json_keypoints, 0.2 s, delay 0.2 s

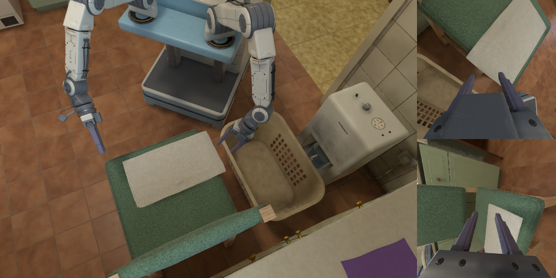R 911 -48 656, 59 58 -56, -40 -40 -83, 40. L 690 374 585, 29 -35 -89, -2 -93 36, 56. Camera 1167 431 1606, -42 -12 -90, -36 93 4
{"right": {"points": [840.9, -117.8, 724.1, 923.5, -36.4, 681.2, 899.5, -60.2, 631.7]}, "left": {"points": [655.6, 415.9, 692.2, 689.7, 338.5, 599.1, 691.3, 409.3, 571.7]}}

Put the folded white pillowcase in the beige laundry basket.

{"right": {"points": [838.7, -123.6, 726.8, 920.3, -41.6, 682.9, 896.1, -65.8, 633.7]}, "left": {"points": [595.1, 432.3, 621.0, 671.3, 335.4, 579.8, 643.1, 396.4, 505.7]}}
